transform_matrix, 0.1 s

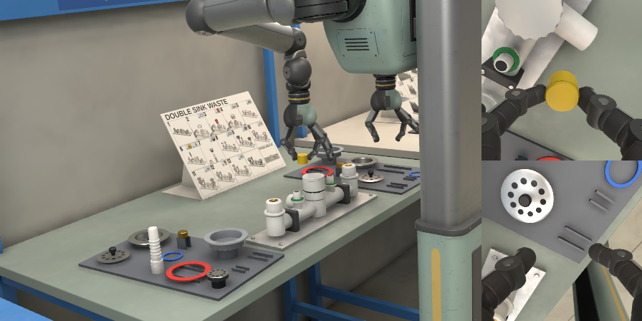R 268 -361 152, 0 0 -100, -82 -57 0, 46, tips 0 -32 145, 23 102 129, 0 31 147, -23 101 131. L 350 -40 166, 1 0 -100, 86 51 1, 22, tips 0 21 144, 23 -78 145, 0 -19 146, -23 -78 145. Base. Camera -762 1426 641, 65 -71 -25, -75 -66 -9
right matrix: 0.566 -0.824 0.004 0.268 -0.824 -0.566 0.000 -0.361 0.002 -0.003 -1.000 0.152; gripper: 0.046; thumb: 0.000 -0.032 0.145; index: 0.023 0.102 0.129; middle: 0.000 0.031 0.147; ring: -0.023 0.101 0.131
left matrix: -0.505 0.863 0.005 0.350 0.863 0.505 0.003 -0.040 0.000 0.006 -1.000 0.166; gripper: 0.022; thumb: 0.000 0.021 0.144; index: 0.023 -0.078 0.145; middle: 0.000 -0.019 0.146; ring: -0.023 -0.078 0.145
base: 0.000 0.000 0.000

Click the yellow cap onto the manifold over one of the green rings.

right matrix: 0.566 -0.824 0.004 0.268 -0.824 -0.566 -0.001 -0.361 0.003 -0.002 -1.000 0.153; middle: 0.000 0.032 0.147; ring: -0.023 0.103 0.128
left matrix: -0.499 0.867 0.002 0.312 0.867 0.499 0.005 -0.067 0.003 0.004 -1.000 0.163; gripper: 0.008; thumb: 0.000 0.006 0.138; middle: 0.000 0.003 0.136
